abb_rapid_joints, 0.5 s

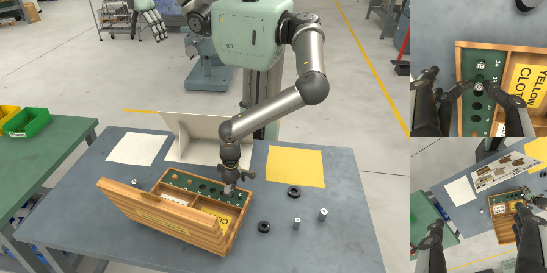R joints 169 32 -136 108 -84 59 52, 417 -250 608, 0 0 -100, 0 100 0, 126, tips 0 -75 145, 23 74 147, 0 74 147, -23 74 147. L joints 81 27 -114 86 -62 -4 -23, 514 164 62, -4 0 -100, 99 14 -4, 12, tips 0 16 145, 23 -79 144, 0 -13 147, -23 -77 145. Torso joints 910. Base. Camera 1169 538 919, -64 -47 -61, -55 83 -7
T_ROB_R: MoveAbsJ [168.5,31.9,-136.1,108.2,-83.8,59.0,51.8], vmax, fine, tool0;
T_ROB_R: g_MoveTo 126.1;
T_ROB_R: Set_thumb [0.0,-75.3,145.1];
T_ROB_R: Set_index [23.0,73.6,146.7];
T_ROB_R: Set_middle [0.0,73.6,146.7];
T_ROB_R: Set_ring [-23.0,73.6,146.7];
T_ROB_L: MoveAbsJ [80.9,27.3,-114.1,86.1,-62.2,-4.4,-22.9], vmax, fine, tool0;
T_ROB_L: g_MoveTo 11.8;
T_ROB_L: Set_thumb [0.0,16.1,144.6];
T_ROB_L: Set_index [23.0,-78.7,144.5];
T_ROB_L: Set_middle [0.0,-13.4,146.5];
T_ROB_L: Set_ring [-23.0,-77.2,145.1];
Set_torso [910.2];
Set_base [0.0,0.0,0.0];

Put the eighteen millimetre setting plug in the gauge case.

T_ROB_R: MoveAbsJ [168.4,31.8,-136.2,108.0,-83.8,59.0,51.7], vmax, fine, tool0;
T_ROB_L: MoveAbsJ [80.4,27.1,-114.2,85.3,-61.7,-4.5,-23.4], vmax, fine, tool0;
T_ROB_L: g_MoveTo 0.5;
T_ROB_L: Set_thumb [0.0,1.2,138.3];
T_ROB_L: Set_index [23.0,-78.4,144.6];
T_ROB_L: Set_middle [0.0,10.5,135.4];
T_ROB_L: Set_ring [-23.0,-77.2,145.0];
Set_base [0.1,-0.1,0.0];
